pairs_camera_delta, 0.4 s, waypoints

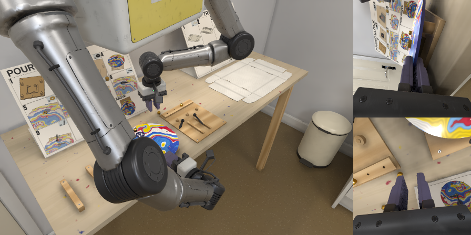R -92 -47 957, -2 78 63, -87 29 -39, 20. L -30 129 788, -68 -47 56, -1 78 63, 4. Base. Camera 624, 1 -78 -63

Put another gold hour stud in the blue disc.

R: position x=+14 y=-3 z=+34 rotation rx=+0.1 ry=-11.0 rz=-8.9 | L: position x=+0 y=+1 z=+1 rotation rx=-0.1 ry=-0.1 rz=+0.0 grip=-4 | base forward=+0 left=+0 turn_left=+0.0
